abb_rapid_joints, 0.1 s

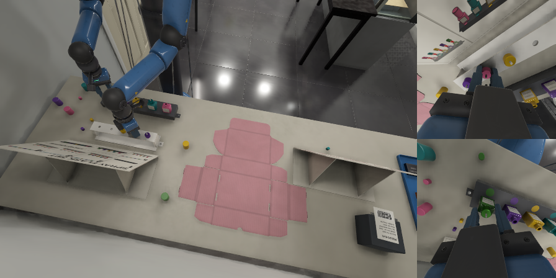R joints -17 -18 111 0 -93 166, 311 -144 87, 0 -1 -100, -51 86 -1, 38. L joints -22 12 78 0 -90 -22, 481 54 83, 0 0 -100, -70 -72 0, 21. Torso joints 845. Base. Camera 813 396 827, -44 -3 -90, -18 98 6
T_ROB_R: MoveAbsJ [-17.4,-18.0,110.6,-0.3,-92.6,166.4], vmax, fine, tool0;
T_ROB_R: g_MoveTo 38.3;
T_ROB_L: MoveAbsJ [-22.1,12.5,77.5,-0.2,-90.0,-22.2], vmax, fine, tool0;
T_ROB_L: g_MoveTo 21.4;
Set_torso [845.0];
Set_base [0.0,0.0,0.0];

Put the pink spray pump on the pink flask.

T_ROB_L: MoveAbsJ [-22.1,12.2,81.1,-0.2,-93.3,-22.2], vmax, fine, tool0;
T_ROB_L: g_MoveTo 12.2;
Set_base [0.0,0.1,0.0];
